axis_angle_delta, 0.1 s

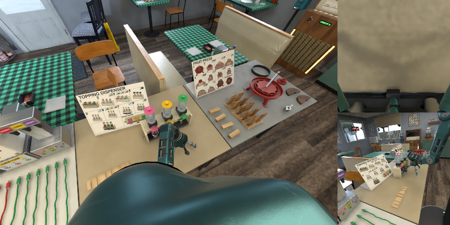R 349 -217 20, 1 0 -100, 49 87 1, 148, tips 0 -109 135, 94 54 138, -94 54 138. Base. Head -25 55. Camera 95 -31 847, 52 -24 -82, -42 -91 0

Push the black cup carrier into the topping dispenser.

position: 0.8 0.1 -0.1; rotation: 0.34 -0.94 0.00 0.7; thumb: 0.0 0.0 0.0; index: 0.0 0.1 0.0; middle: 0.0 0.0 -0.1
